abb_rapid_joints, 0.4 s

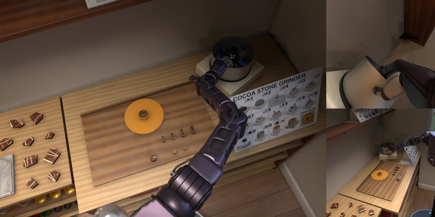R joints 5 67 -20 59 -12 -56 109, 349 -746 163, 8 -62 -78, 12 -77 62, 17, tips 13 27 104, 18 58 105, 5 54 106, -11 53 102, -23 63 92. Torso joints 773. Base. Camera 0 -57 1156, 36 -31 -88, -74 -67 -7
MoveAbsJ [4.6,66.9,-20.0,58.6,-12.0,-55.9,108.7], vmax, fine, tool0;
g_MoveTo 17.2;
Set_thumb [12.7,26.7,103.6];
Set_index [17.5,58.5,104.7];
Set_middle [5.2,54.5,105.8];
Set_ring [-10.6,53.3,102.0];
Set_little [-23.2,62.8,92.1];
Set_torso [773.4];
Set_base [0.0,0.0,0.0];

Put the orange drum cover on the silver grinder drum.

MoveAbsJ [4.2,68.6,-19.2,61.2,-10.0,-57.6,107.0], vmax, fine, tool0;
g_MoveTo 24.9;
Set_thumb [12.9,20.6,104.3];
Set_index [17.5,57.6,105.1];
Set_middle [4.0,58.4,105.6];
Set_ring [-10.5,58.0,102.0];
Set_little [-23.1,60.4,91.6];
